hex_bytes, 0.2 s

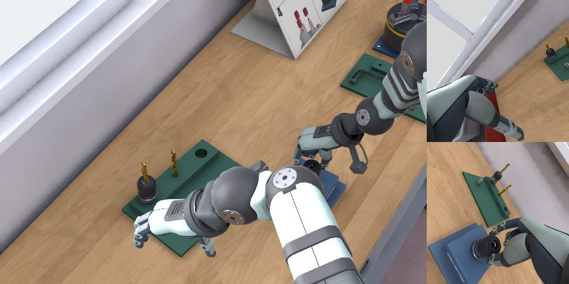R 179 1132 871, -1 100 0, -94 -1 35, 16, tips 2 19 105, 25 57 106, 5 37 58, -8 35 52. L -64 882 545, 0 100 0, 94 0 -35, 81, tips 13 10 103, 18 -89 104, 3 -89 105, -11 -90 102. Base. Camera 1229, -1 77 64, 100 1 0

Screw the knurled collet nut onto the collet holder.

800800800800800800F4C82C7FF7EF7D08087FA800800800800800800800800800800800800000800800800800800800800800800800800800800800800
